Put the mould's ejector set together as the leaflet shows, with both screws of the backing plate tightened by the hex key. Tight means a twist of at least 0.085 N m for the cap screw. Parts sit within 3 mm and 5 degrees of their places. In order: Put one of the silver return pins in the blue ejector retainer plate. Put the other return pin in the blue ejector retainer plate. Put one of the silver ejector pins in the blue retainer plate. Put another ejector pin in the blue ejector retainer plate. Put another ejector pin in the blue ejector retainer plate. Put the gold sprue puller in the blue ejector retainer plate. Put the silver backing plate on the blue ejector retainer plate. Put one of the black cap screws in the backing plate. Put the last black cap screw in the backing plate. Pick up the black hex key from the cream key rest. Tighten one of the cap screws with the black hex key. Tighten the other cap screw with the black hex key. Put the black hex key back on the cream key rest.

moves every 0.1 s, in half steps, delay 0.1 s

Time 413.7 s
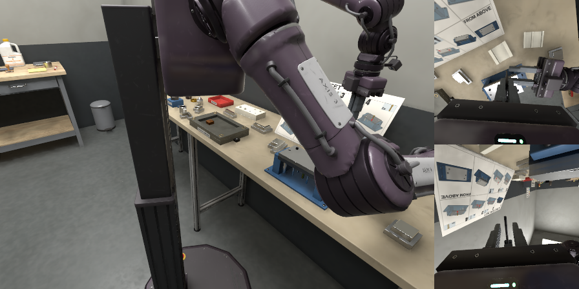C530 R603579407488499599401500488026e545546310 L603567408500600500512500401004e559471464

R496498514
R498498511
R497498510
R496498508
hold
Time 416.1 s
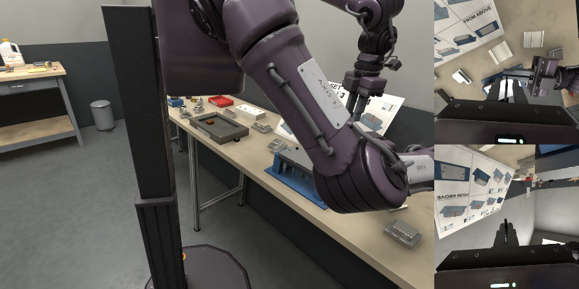C530 R603579411488499599401500488005e546547312 L603567408500600500512500401025e560471464

hold
L497494503
L497488503
L497484503
L496480501
L496478501
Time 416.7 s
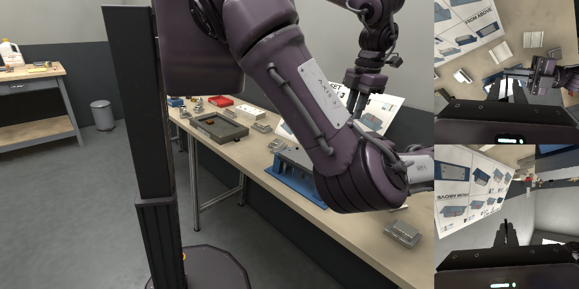C530 R603579411488499599401500488005e546547311 L603564409500600500512500401025e559470464

L498478501
L498480501
L496478501
L495474504
L496472506
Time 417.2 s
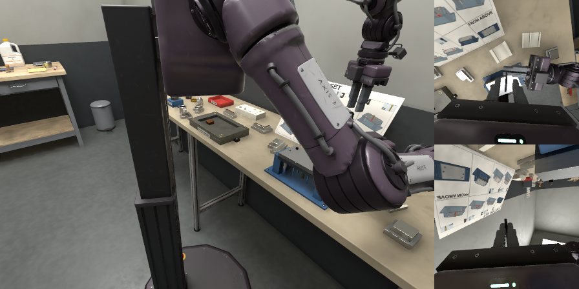C530 R603579411488499599401500488005e546547311 L603558408500600500512500401025e558467464

L497482503
hold
hold
R498500501495498493500 L489490512e494490508
R499502498493494486500 L483482523e490482519
R501504496488490479500 L480482528e485478524
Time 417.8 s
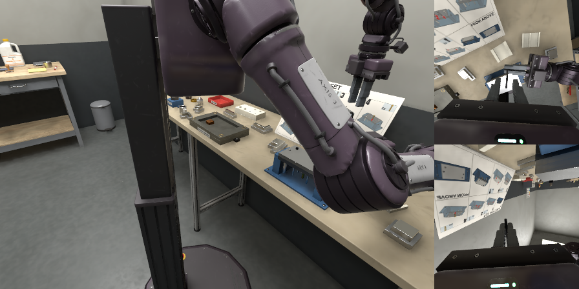C530 R603579411487501599401502487005e546546311 L602555409500600500512500401025e557465466

R502506493486490473500 L478490529e484476521
R503508490486490471500 L478492529
R504508488484488472500 L480490528
R505506490483488470500 L480490528
R503506490483488470500 L479490531
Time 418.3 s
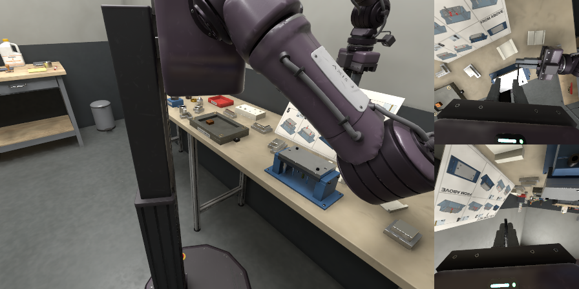C530 R604581408480517596406523476005e553539310 L597552417500600500512500401025e553459473

R503506490484488472500 L477490531
R503504490484488472500 L477490530
R503506490483488470500 L478490529
R503508490485488469500 L480490528
R505508490486484471500e525468506 L483492523
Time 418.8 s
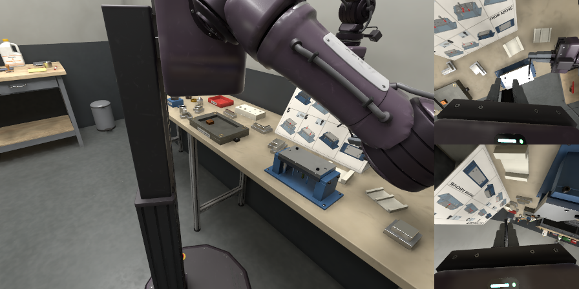C530 R606583405477538590419543461005e558532308 L592549425500600500512500401025e549458482

R507506489488482472500e529464511 L484494521
R507506489489480474500e527468516 L487494517
R504508488489478474500 L489496512
R503506490489478474500
R505506490489480474500
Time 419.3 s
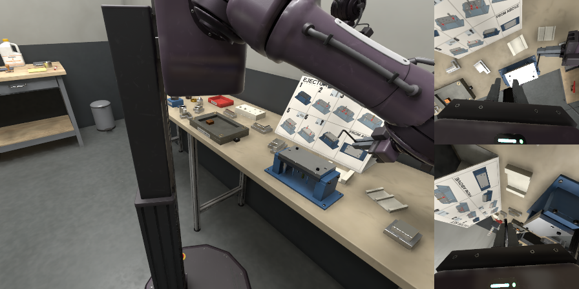C530 R608586402474554580441557442005e564524309 L589548429500600500512500401025e546457487

R504508488489480474500 L496498501
R507510489491478474500
R507510491491478474500
R507508491489478474500
R507508491489478474500
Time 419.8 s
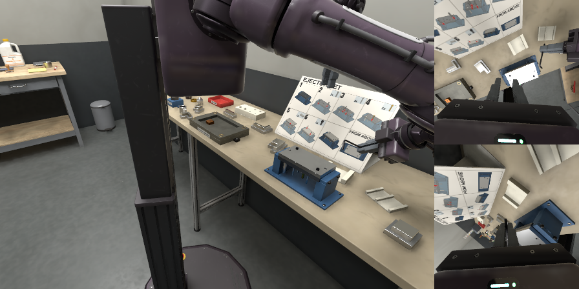C530 R611589399474568569470562427005e568517312 L589548430500600500512500401025e545457487

R507510491489478474500
R506512492489478474500
R506510492491480474500
R506510492491480474500
R507510491489478476500
